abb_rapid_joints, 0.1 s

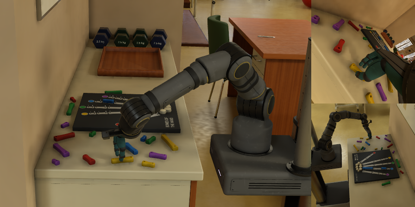R joints -57 42 -30 79 -20 77 114, 487 172 22, 1 -7 -100, 23 -97 7, 20, tips 13 25 103, 18 55 105, 3 59 105. Torso joints 512. Base. Camera 466 1422 658, -6 -93 -35, -100 5 4
MoveAbsJ [-56.5,42.0,-30.1,79.4,-19.5,77.0,114.2], vmax, fine, tool0;
g_MoveTo 19.8;
Set_thumb [13.0,24.6,103.5];
Set_index [17.8,55.4,104.9];
Set_middle [3.1,58.6,104.9];
Set_torso [512.5];
Set_base [0.0,0.0,0.0];

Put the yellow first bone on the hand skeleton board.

MoveAbsJ [-56.6,42.5,-29.9,80.0,-19.6,76.0,114.4], vmax, fine, tool0;
g_MoveTo 25.7;
Set_thumb [12.3,20.2,104.2];
Set_index [17.8,58.6,105.2];
Set_middle [3.1,58.5,105.5];
Set_base [0.3,0.2,0.0];
